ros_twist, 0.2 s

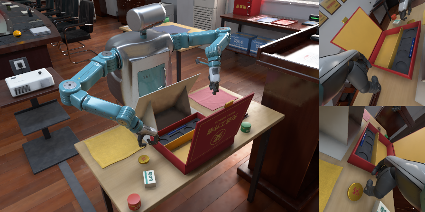R 486 -285 76, 1 -9 -100, 35 93 -8, 10, tips 18 29 106, 18 65 108, 6 43 74. L 481 161 201, 0 0 -100, -82 57 0, 19, tips 17 -23 106, 17 -70 108, 6 -44 74. Base. Camera 1229 -755 854, -68 50 -53, 61 79 -5

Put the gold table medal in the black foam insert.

right_twist: {linear: {x: -0.030, y: -0.090, z: -0.043}, angular: {x: 0.26, y: 0.10, z: 0.99}}
right_gripper: {position: 0.010}
right_thumb: {thumb_x: 0.000, thumb_y: 0.000, thumb_z: 0.000}
right_index: {index_x: 0.000, index_y: 0.000, index_z: 0.000}
right_middle: {middle_x: 0.000, middle_y: 0.000, middle_z: 0.000}
left_twist: {linear: {x: 0.000, y: 0.000, z: 0.000}, angular: {x: 0.00, y: 0.00, z: 0.00}}
left_gripper: {position: 0.019}
left_thumb: {thumb_x: 0.000, thumb_y: 0.000, thumb_z: 0.000}
left_index: {index_x: 0.000, index_y: 0.000, index_z: 0.000}
left_middle: {middle_x: 0.000, middle_y: 0.000, middle_z: 0.000}
cmd_vel: {linear: {x: 0.000, y: 0.000}, angular: {z: 0.00}}
